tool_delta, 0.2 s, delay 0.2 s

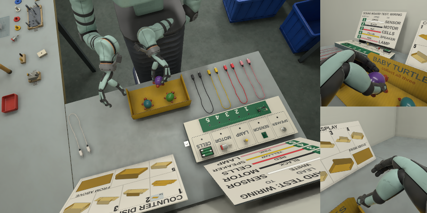R -216 684 273, 50 64 -58, -76 0 -65, 60, tips 13 3 105, 18 76 106, 4 75 105. L -48 744 384, -19 57 -80, -93 15 33, 28, tips 13 -16 104, 17 -54 105, 3 -59 105. Base. Camera 853, -5 94 33, 100 6 0

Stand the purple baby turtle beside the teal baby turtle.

R500500500500500500501t500500500i500500500m500500500 L467527550497500501485t500488498i500506499m501505498
